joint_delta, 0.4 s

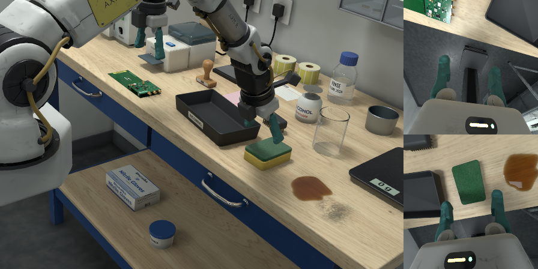R joints -7 56 -4 79 3 22 3, 622 -141 89, 38 0 -93, 0 -100 0, 72. L joints 2 42 2 84 -1 53 0, 544 185 172, 0 0 -100, 0 -100 0, 72. Torso joints 797. Camera -154 -789 617, 59 64 -49, 77 -63 10

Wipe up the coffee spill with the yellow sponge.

R504592502407501501501500 L500499500502500500500500
